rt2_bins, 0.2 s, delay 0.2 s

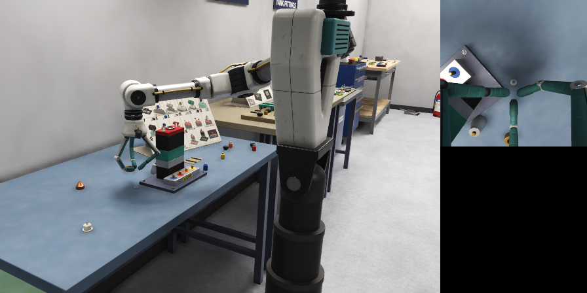R 641 -147 49, 0 0 -100, 93 37 0, 14, tips 0 -14 167, 11 7 167, -12 7 168. Base. Camera -237 823 548, 47 -84 -29, -87 -49 3

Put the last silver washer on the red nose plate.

0 127 128 124 128 128 124 218 128 128 128 128 128 128 128 128 128 128 128 128
